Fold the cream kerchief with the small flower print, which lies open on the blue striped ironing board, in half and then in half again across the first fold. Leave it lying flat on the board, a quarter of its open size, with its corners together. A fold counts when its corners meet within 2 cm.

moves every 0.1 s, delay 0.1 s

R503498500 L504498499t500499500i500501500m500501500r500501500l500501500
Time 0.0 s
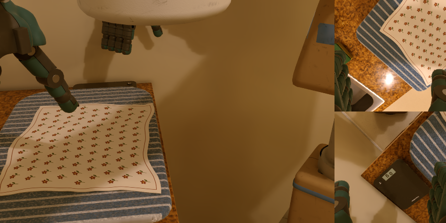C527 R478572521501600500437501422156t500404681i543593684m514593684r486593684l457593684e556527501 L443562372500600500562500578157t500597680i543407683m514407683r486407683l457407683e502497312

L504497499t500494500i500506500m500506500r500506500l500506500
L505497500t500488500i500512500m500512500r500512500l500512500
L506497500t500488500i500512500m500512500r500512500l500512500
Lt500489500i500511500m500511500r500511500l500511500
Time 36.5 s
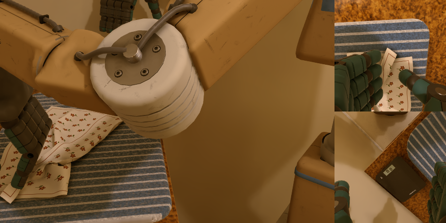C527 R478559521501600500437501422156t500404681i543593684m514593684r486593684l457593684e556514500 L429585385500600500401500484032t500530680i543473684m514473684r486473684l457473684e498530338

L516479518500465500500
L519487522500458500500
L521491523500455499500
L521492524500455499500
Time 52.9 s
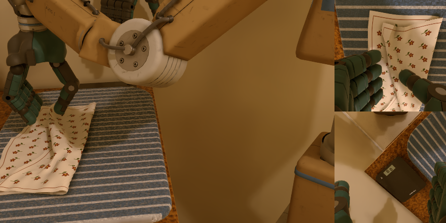C527 R478559521501600500437501422156t500404681i543593684m514593684r486593684l457593684e556514500 L429591438495600499598505521031t500529680i543473684m514473684r486473684l457473684e497543387

L502513499500497501500t500498500i500501500m500501500r500501500l500501500
L502510499t500495498i500503499m500503499r500503499l500503499
L502507500t500502500i500500501m500500501r500500501l500500501
L502504500
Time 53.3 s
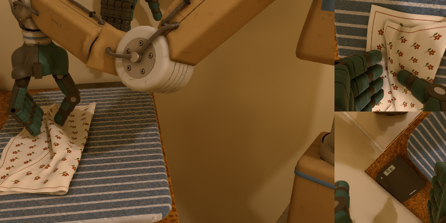C527 R478559521501600500437501422156t500404681i543593684m514593684r486593684l457593684e556514500 L429596437495600498597506522025t500526679i543475683m514475683r486475683l457475683e498544388

L502502500t500502501i500499500m500499500r500499500l500499500
hold
L502499500t500501501
hold
hold
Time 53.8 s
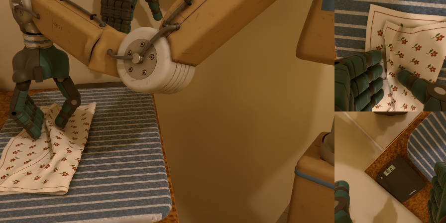C527 R478559521501600500437501422156t500404681i543593684m514593684r486593684l457593684e556514500 L429597437495600499597506522027t500527680i543474683m514474683r486474683l457474683e499545388

L504499500t500496500i500504500m500504500r500504500l500504500
L505499500500500501500
L506499501
L506499500500500501500t500496500i500504500m500504500r500504500l500504500
L505499500500500502500i500504500m500504500r500504500l500504500
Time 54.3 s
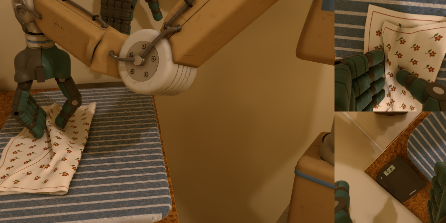C527 R478559521501600500437501422156t500404681i543593684m514593684r486593684l457593684e556514500 L430597438494600499597506522020t500524680i543478683m514478683r486478683l457478683e500546387

L505499500499500502500t500497501
L505498500499500502500t500497501i500504500m500504500r500504500l500504500
L506499501t500497501i500504501m500504501r500504501l500504501
L506499501500500502500t500496500i500504500m500504500r500504500l500504500
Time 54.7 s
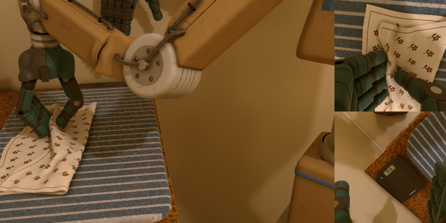C527 R478559521501600500437501422156t500404681i543593684m514593684r486593684l457593684e556514500 L432597438491600498597509522012t500520680i543482683m514482683r486482683l457482683e501548387

L505499500499500503500t500496500i500504500m500504500r500504500l500504500
L504499500t500496501i500505500m500505500r500505500l500505500
Li500505500m500505500r500505500l500505500
Lt500497501i500505500m500505500r500505500l500505500
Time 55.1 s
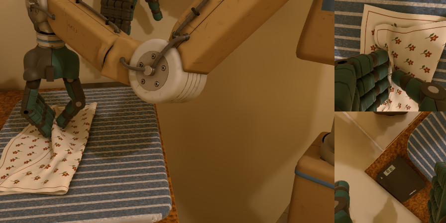C527 R478559521501600500437501422156t500404681i543593684m514593684r486593684l457593684e556514500 L433597438489599497597512521002t500515680i543487683m514487683r486487683l457487683e503549387

Lt500496500i500505500m500505500r500505500l500505500
Lt500496500i500505500m500505500r500505500l500505500
Lt500495500i500505500m500505500r500505500l500505500
Lt500499500i500501500m500501500r500501500l500501500
Lt500489496i500505498m500505498r500505498l500505498
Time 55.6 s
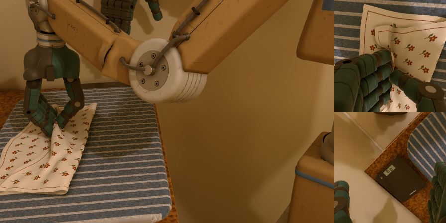C527 R478559521501600500437501422156t500404681i543593684m514593684r486593684l457593684e556514500 L433597438489599497597512521000t500513681i543492685m514492685r486492685l457492685e503549387

Lt500480491i500510496m500510496r500510496l500510496
L502499500500500502500t500474486i500513494m500513494r500513494l500513494
L504496500499501507500
L506491501498502512500
L507488503497502515500
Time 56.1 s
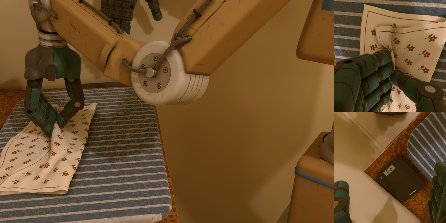C527 R478559521501600500437501422156t500404681i543593684m514593684r486593684l457593684e556514500 L433596438482598496596518520000t500513681i543493684m514493684r486493684l457493684e507552387

L506487503497502516500
L505490504497503515500
L503493504497503515500
L502494504497503515500
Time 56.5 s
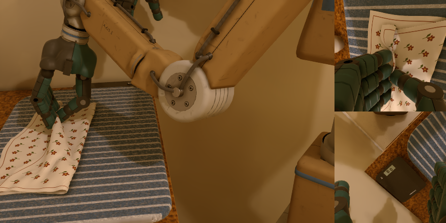C527 R478559521501600500437501422156t500404681i543593684m514593684r486593684l457593684e556514500 L434592440461592494591540515000t500513681i543493684m514493684r486493684l457493684e519560389

L502493504498503514500
L502494502499502509500
hold
hold
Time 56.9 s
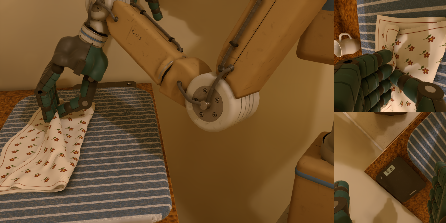C527 R478559521501600500437501422156t500404681i543593684m514593684r486593684l457593684e556513500 L434590441446584493583554511000t500513681i543493684m514493684r486493684l457493684e526563391

hold
hold
L502498501
L502498502
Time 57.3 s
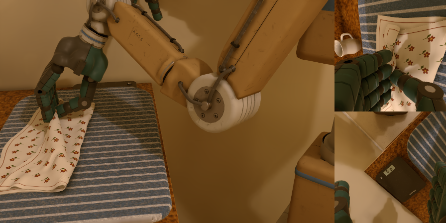C527 R478559521501600500437501422156t500404681i543593684m514593684r486593684l457593684e556514500 L434590441446584493583554511000t500513681i543493684m514493684r486493684l457493684e526563391

hold
hold
hold
hold
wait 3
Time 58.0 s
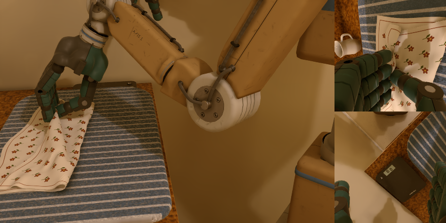C527 R478559521501600500437501422156t500404681i543593684m514593684r486593684l457593684e556514500 L434590441446584493583554511000t500513681i543493684m514493684r486493684l457493684e526563391

hold
hold
hold
hold
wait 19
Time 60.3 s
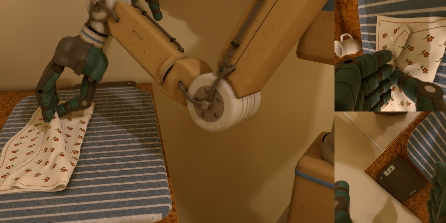C527 R478559521501600500437501422156t500404681i543593684m514593684r486593684l457593684e556514500 L434590441446584493583554511000t500513681i543493684m514493684r486493684l457493684e526563391

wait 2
L501498500
L499497500t500481490i500507496m500507496r500507496l500507496
L498496500t500498496i500494498m500494499r500494499l500494498
L498496500t500514500i500488499m500483500r500483500l500488499
L499496499t500518500i500487499m500482500r500482500l500487499
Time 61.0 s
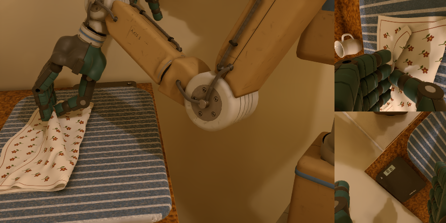C527 R478559521501600500437501422156t500404681i543593684m514593684r486593684l457593684e556514500 L433590441446584493583554511000t500513679i543488683m514488683r486488683l457488683e525562391

L499496499t500520501i500485500m500483500r500483500l500485500
L499496500t500512500i500491500m500490500r500490500l500491500
L498497500t500506500m500495500r500495500
L498497499
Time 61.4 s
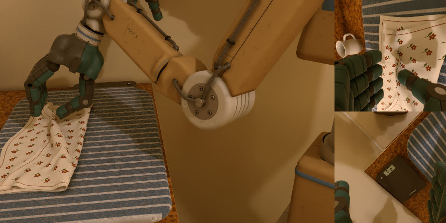C527 R478559521501600500437501422156t500404681i543593684m514593684r486593684l457593684e556514500 L431589441446584493583554511031t500530680i543473683m514473683r486473683l457473683e523562391

L498496499
L499496500
L499495500
L501490500500502495500
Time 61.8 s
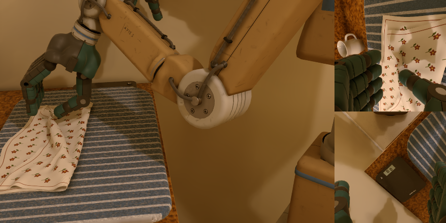C527 R478559521501600500437501422156t500404681i543593684m514593684r486593684l457593684e556514500 L430588441447585493584553511032t500530680i543473683m514473683r486473683l457473683e522561390

L502485502501504489500
L501486504501505485500
L500489506501506483500
L499492509500507483500
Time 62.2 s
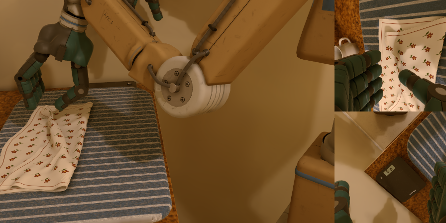C527 R478559521501600500437501422156t500404681i543593684m514593684r486593684l457593684e556514500 L430584442464593497593536505032t500530680i543473683m514473683r486473683l457473683e509553389

L499495512500507484500
L499497513500507484500
L499497513500506484500
L499497512500506485500
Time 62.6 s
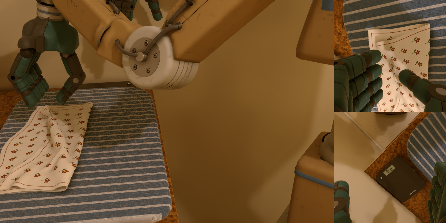C527 R478559521501600500437501422156t500404681i543593684m514593684r486593684l457593684e556514500 L429584449491600499599509495032t500530680i543473683m514473683r486473683l457473683e497542395

L500497510500506487500
L500497506500503493500
hold
hold
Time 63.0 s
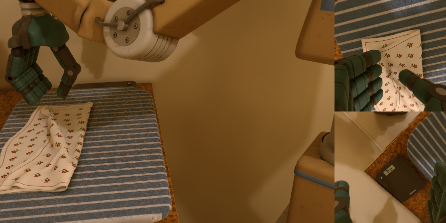C527 R478559521501600500437501422156t500404681i543593684m514593684r486593684l457593684e556514500 L428583451500600500600500491032t500530680i543473683m514473683r486473683l457473683e493535400

hold
L498504504500493502500t500502500i500498500m500498500r500498500l500498500
L492511509500486503500
L490513511500483504500
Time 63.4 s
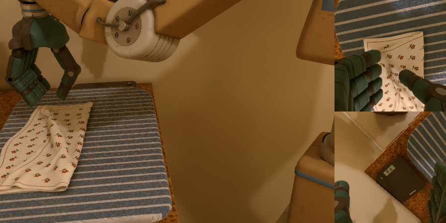C527 R478559521501600500437501422156t500404681i543593684m514593684r486593684l457593684e556514500 L426586453498600500600502501034t500531680i543472683m514472683r486472683l457472683e493534402

L491513510500483505500
L494513508500487504500
L497514505500492503500
L500511502500496502500
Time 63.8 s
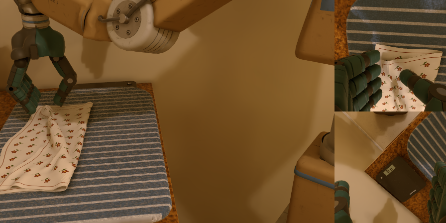C527 R478559521501600500437501422156t500404681i543593684m514593684r486593684l457593684e556514500 L422594456494600498598506521035t500532680i543471683m514471683r486471683l457471683e493533406

L502509500
L502506500
L503504500
L503501500
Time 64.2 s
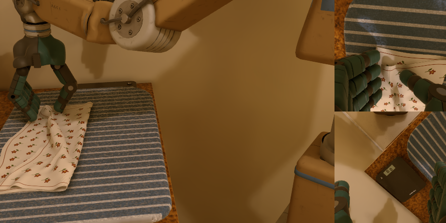C527 R478559521501600500437501422156t500404681i543593684m514593684r486593684l457593684e556514500 L422597456494600498597507521035t500532680i543471683m514471683r486471683l457471683e494533407

hold
hold
L502499499t500501501
Lt500499501i500502500m500502500r500502500l500502500
L501498499500500501500t500496500i500504500m500504500r500504500l500504500
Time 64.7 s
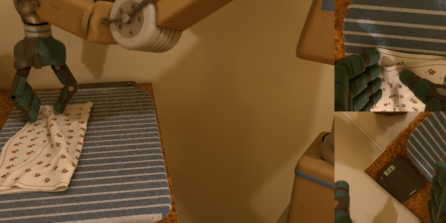C527 R478559521501600500437501422156t500404681i543593684m514593684r486593684l457593684e556514500 L422597456494600498598507521035t500532680i543471683m514471683r486471683l457471683e494533407

L500497498t500496500
L500497498500499502500t500496500i500504500m500504500r500504500l500504500
L500497499t500496500i500504500m500504500r500504500l500504500
L500498499500500502500t500496500i500504500m500504500r500504500l500504500
